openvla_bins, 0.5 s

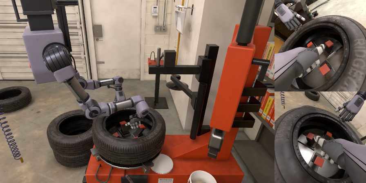R -12 280 1296, 4 97 23, -41 -19 89, 0, tips 65 96 80, 24 81 105, 5 84 111, -14 78 105, -33 68 91. L -168 121 1596, -15 76 63, -40 -63 67, 0, tips 64 -96 79, 24 -80 105, 5 -84 111, -14 -78 106, -33 -68 91. Base. Camera 1732, 1 -89 -46

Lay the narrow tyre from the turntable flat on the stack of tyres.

130 165 152 115 124 130 0 128 128 128 128 128 128 128 128 128 128 128 128 128 128 128 129 165 154 133 123 140 0 128 128 128 128 128 128 128 128 128 128 128 128 128 128 128 128 128 128
